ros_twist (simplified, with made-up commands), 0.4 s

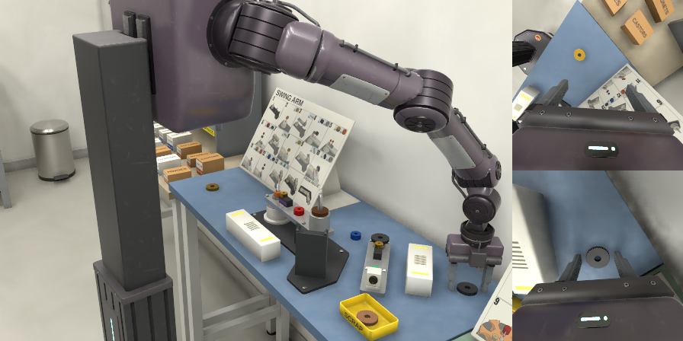R 532 -380 13, 0 0 -100, 73 -68 0, 61. L 417 446 209, 0 0 -100, 83 55 0, 110. Base. Camera -475 -977 772, 53 75 -40, 82 -58 -1

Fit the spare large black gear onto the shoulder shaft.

right_twist: {linear: {x: -0.001, y: -0.001, z: 0.000}, angular: {x: 0.00, y: 0.01, z: 0.00}}
right_gripper: {position: 0.021}
left_twist: {linear: {x: 0.000, y: 0.000, z: 0.000}, angular: {x: 0.00, y: 0.00, z: 0.00}}
left_gripper: {position: 0.110}
cmd_vel: {linear: {x: 0.000, y: 0.000}, angular: {z: 0.000}}
